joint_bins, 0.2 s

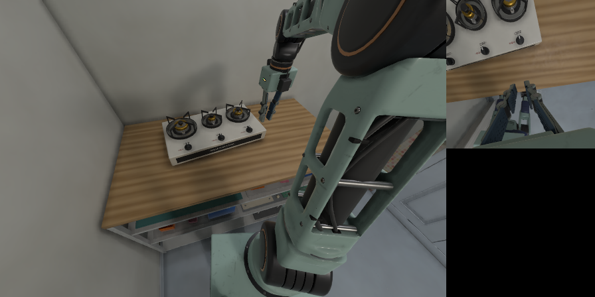R joints 11 12 4 95 0 72 -27, 483 -56 1152, 2 1 -100, 33 -94 -1, 22. Torso joints 379. Camera -2 132 1513, 66 -2 -75, -3 -100 0

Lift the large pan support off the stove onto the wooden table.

117 137 137 123 127 123 127 41 128
